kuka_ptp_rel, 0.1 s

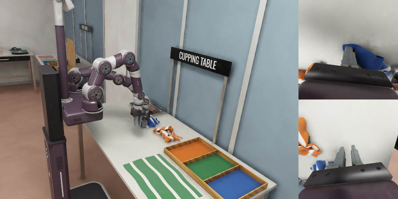R joints -2 23 39 104 -1 15 -87, 382 -180 140, 0 0 -100, -100 0 0, 21. L joints -24 75 21 41 0 42 1, 534 -19 14, 0 0 -100, 38 92 0, 0. Torso joints 804. Base. Camera -340 -1425 885, 51 78 -36, 85 -52 6

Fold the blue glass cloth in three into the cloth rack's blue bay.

L: PTP_REL {A1 -0.03, A2 -0.86, A3 0.39, A4 0.59, A5 -0.07, A6 -0.23, A7 0.08}
L: GRIP(14.0)
